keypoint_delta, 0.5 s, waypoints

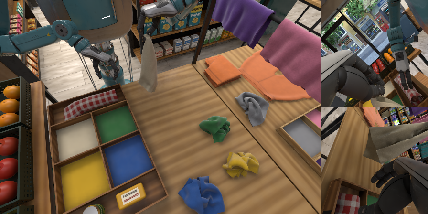R -226 497 477, 7 94 -35, 99 -9 -6, 54, tips 15 12 125, 21 81 126, 4 82 125. L -49 313 503, -38 91 -15, 84 41 35, 0, tips 16 -39 125, 23 -50 125, 4 -47 124. Base. Camera 1379, 3 85 53, 100 -4 0

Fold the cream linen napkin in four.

Rt500500500i500500500m500500500 L501503482495500516493500525t501480492i496515493m501504498
